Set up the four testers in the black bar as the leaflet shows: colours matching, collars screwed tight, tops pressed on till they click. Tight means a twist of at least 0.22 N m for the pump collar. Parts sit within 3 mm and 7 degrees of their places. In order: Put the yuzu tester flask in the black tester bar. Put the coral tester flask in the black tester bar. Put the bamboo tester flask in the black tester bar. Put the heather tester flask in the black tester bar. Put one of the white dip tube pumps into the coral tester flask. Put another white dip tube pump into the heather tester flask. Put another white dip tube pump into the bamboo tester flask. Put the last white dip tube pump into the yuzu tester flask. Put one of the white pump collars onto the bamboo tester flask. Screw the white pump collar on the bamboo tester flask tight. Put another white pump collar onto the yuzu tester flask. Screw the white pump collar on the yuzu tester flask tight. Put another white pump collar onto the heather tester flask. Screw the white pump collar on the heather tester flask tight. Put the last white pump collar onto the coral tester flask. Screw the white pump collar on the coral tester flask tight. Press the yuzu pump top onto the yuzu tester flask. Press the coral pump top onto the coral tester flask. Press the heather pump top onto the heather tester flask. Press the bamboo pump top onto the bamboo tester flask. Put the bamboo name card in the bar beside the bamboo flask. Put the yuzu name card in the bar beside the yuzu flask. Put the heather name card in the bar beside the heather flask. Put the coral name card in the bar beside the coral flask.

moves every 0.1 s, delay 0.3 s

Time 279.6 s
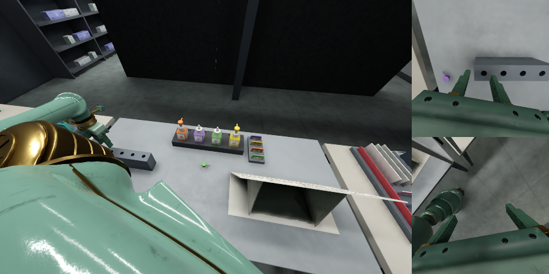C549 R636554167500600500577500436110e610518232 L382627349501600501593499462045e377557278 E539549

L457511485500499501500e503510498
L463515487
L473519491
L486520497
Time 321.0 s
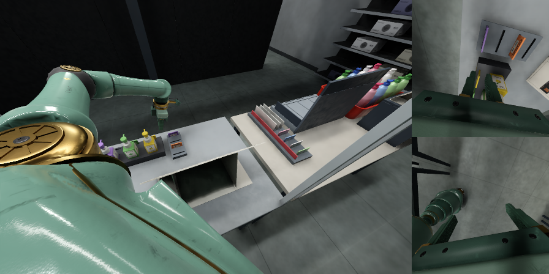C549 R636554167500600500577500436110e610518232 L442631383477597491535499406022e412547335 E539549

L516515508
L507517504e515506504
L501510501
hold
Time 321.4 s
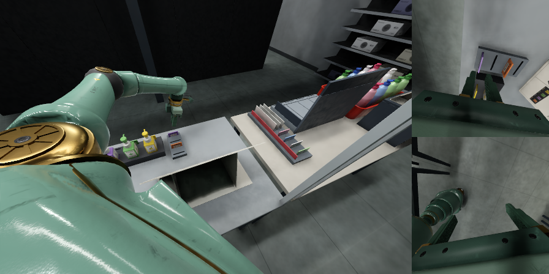C549 R636554167500600500577500436110e610518232 L456633390477597490535499406022e427550342 E539549

hold
L500508499
L499517499500501501500
L499523499
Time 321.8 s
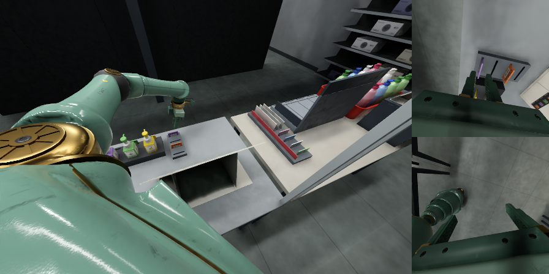C549 R636554167500600500577500436110e610518232 L457637391477597491535499406022e431552343 E539549

L499524499501501500500
L500522499
L499516499
L500508500
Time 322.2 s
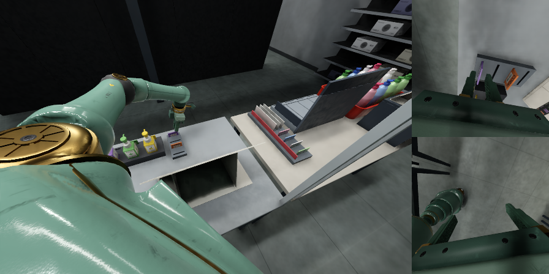C549 R636554167500600500577500436110e610518232 L457645390476597491534500406022e434555343 E539549

hold
L499500500
hold
hold
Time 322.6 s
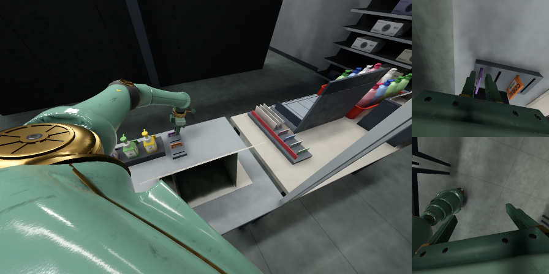C549 R636554167500600500577500436110e610518232 L457651390476597492534500406022e437559343 E539549

hold
L500499500500500500478
hold
hold
L500500500
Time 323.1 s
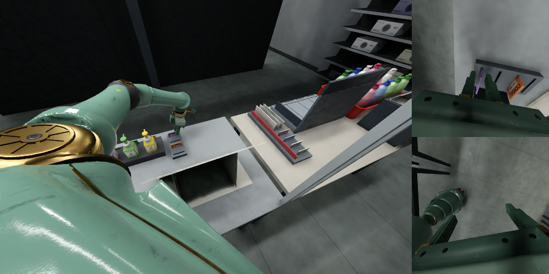C549 R636554167500600500577500436110e610518232 L457651390476597492534500406022e437559343 E539549

L500494500
L500484500
L496475499
L490471499
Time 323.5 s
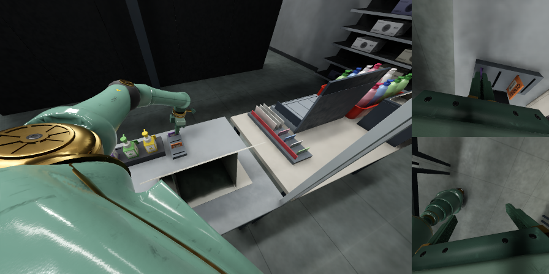C549 R636554167500600500577500436110e610518232 L457651390476597491534500406003e437559343 E539549

L481475500
L471484500
L462491500
L455493501
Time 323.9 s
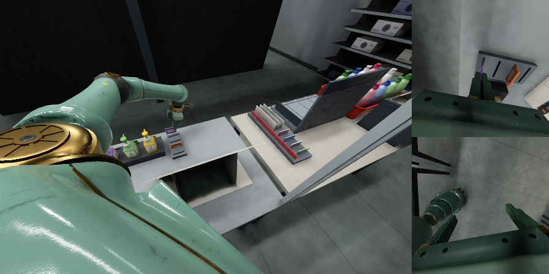C549 R636554167500600500577500436110e610518232 L454640390476597492533501406003e430554343 E539549

L450493499
L449493496500499500500
L449494493
L451494489
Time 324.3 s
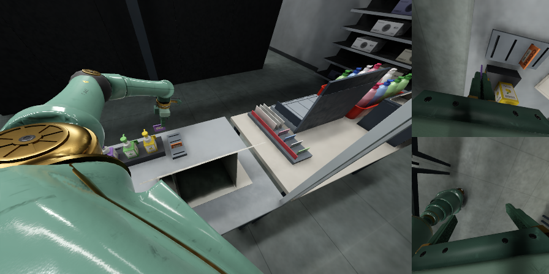C549 R636554167500600500577500436110e610518232 L437636391476597492534500406003e420551339 E539549

L453493483
L453493478
L456493474
L458493469499499500500
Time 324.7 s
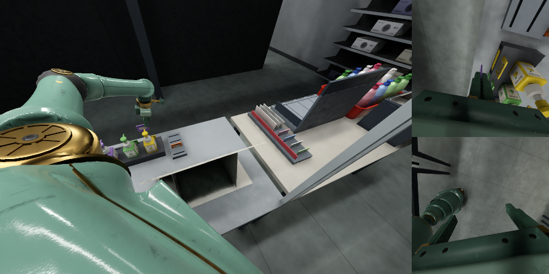C549 R636554167500600500577500436110e610518232 L415633387476597492534500406003e407547332 E539549

L462494469
L465494471e477490472
L469498473e482493476
L475505477e488496483
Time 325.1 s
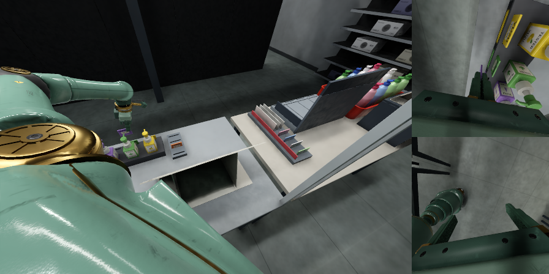C549 R636554167500600500577500436110e611518232 L397631376476597492535500406003e394542321 E539549

L481511484
L490516492
L498516493
L504514488
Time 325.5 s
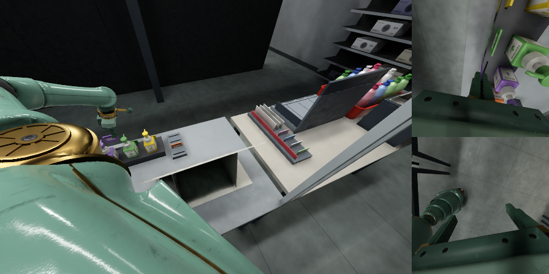C549 R636554167500600500577500436110e611518232 L384632365476597491535500406003e387539311 E539549

L505509487
L503503492
hold
L500500500
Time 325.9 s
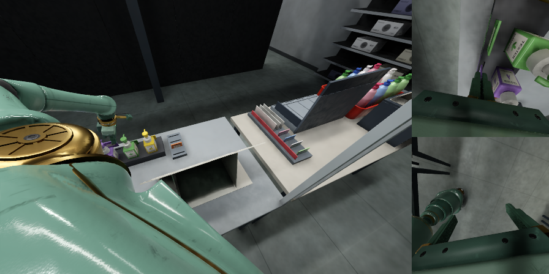C549 R636554167500600500577500436110e610518232 L384638361476597491535500406003e387539311 E539549

hold
L499501500499500501500
L499503501499500504500
L498504502498500505500
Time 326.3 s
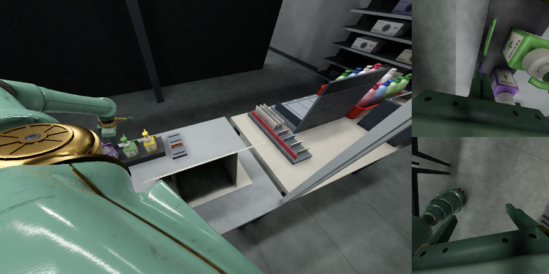C549 R636554167500600500577500436110e610518232 L384639360476597491535500406003e386538310 E539549

L499504501498501505500
L499505500
L500505500
L500505500
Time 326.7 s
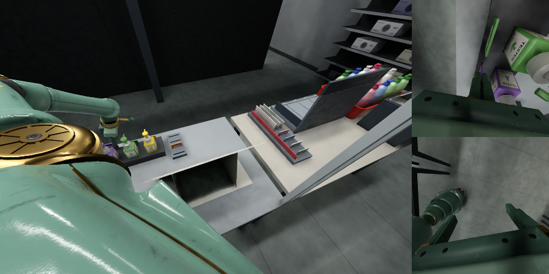C549 R636554167500600500577500436110e610518232 L384640361471595489535499406003e388539313 E539549

L502504500
L500500500
hold
L499498500
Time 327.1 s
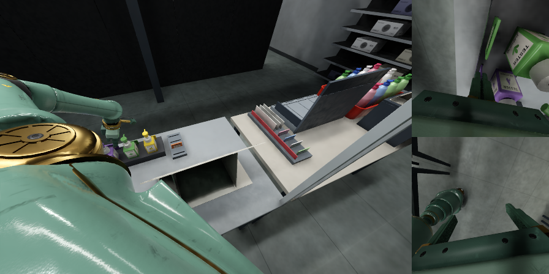C549 R636554167500600500577500436110e610518232 L384642361470595489534500406003e389540315 E539549

hold
hold
hold
L500499500
L500498500
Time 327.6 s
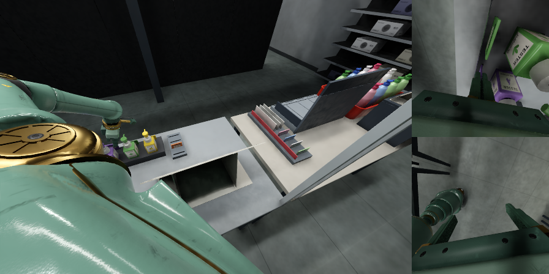C549 R636554167500600500577500436110e610518232 L384642361470595489534500406003e389540315 E539549

L500497499
L500500499
L500503499
L501503500
L502502500501500499500
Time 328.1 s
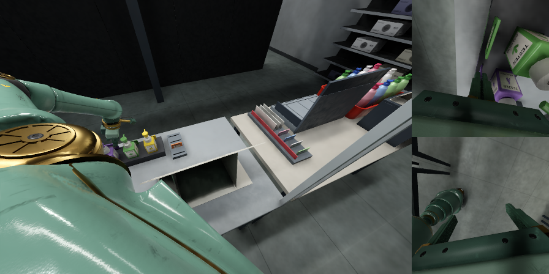C549 R636554167500600500577500436110e610518232 L384642360470595489534500406003e389540314 E539549

L501503500501500497500
L499504499502500495500
L499504499502500495500
L499504500
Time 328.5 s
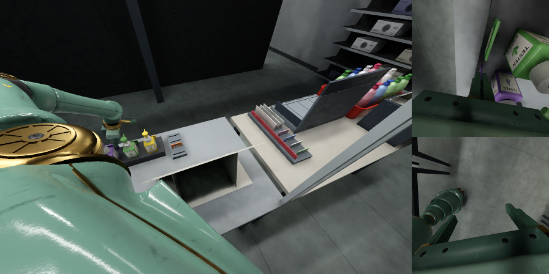C549 R636554167500600500577500436110e610518232 L384643360470595489534500406003e389540315 E539549

L499505500
L500506500
L500504500
L500500500
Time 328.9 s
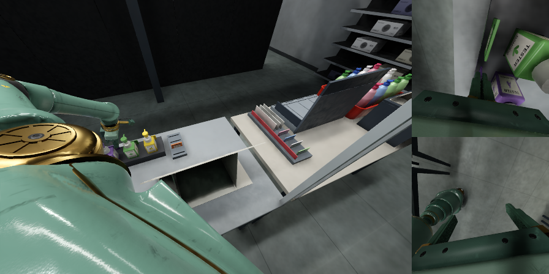C549 R636554167500600500577500436110e611518232 L384645360476597491534500406003e389540314 E539549

hold
hold
hold
hold
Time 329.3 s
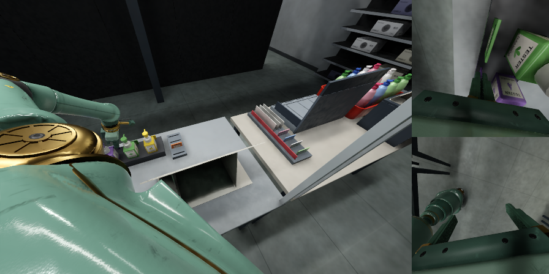C549 R636555167500600500577500436110e610518233 L384646361476597491534500406003e389541315 E539549

hold
L500500500500500499519
hold
hold
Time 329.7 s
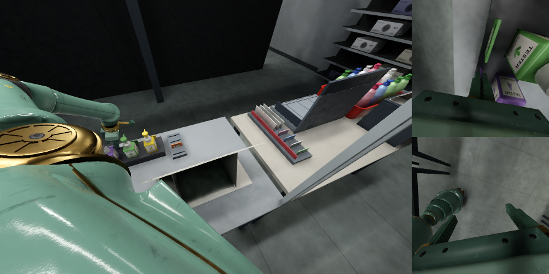C549 R636554167500600500577500436110e610518232 L384646361476597491534500406003e389541315 E539549

hold
L500495499
L500485499
L501476501
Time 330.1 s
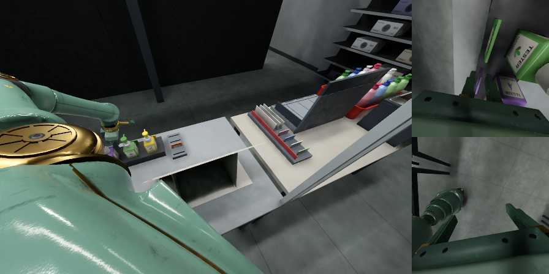C549 R636554167500600500577500436110e611518232 L384646360477597491534500406022e389541315 E539549

L506473505
L512475511
L520484518
L527493525
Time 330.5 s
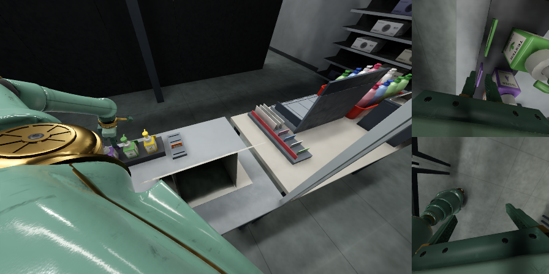C549 R636554167500600500577500436110e611518232 L384638361477597491534500406022e387539312 E539549

L533498531
L537499533
L540499534
L542499532
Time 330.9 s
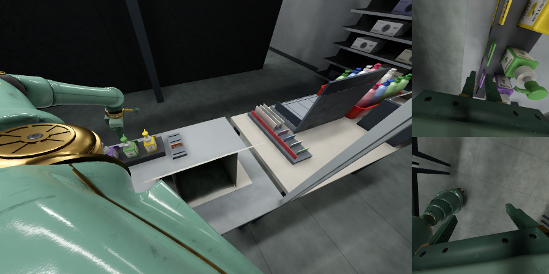C549 R636554167500600500577500436110e611518232 L394632370477597491534500406022e389539314 E539549

L544499526
L547498519
L549498510e524504518
L551499500
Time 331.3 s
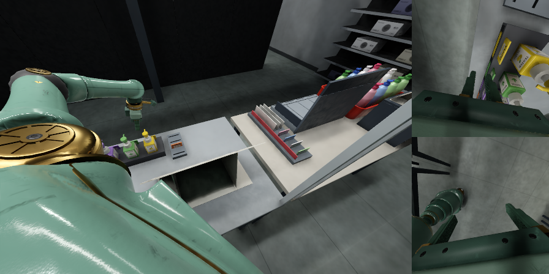C549 R636554167500600500577500436110e610518232 L411632383477597491535499406022e400545327 E539549

L550498491
L550499484
L547499479
L544499476
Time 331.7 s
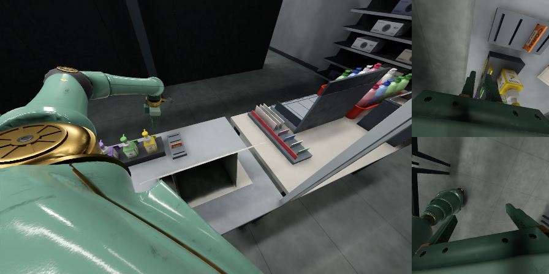C549 R636554167500600500577500436110e610518232 L433631386476597491535500406022e410547334 E539549

L541499477
L536501479
L532507482
L523513486
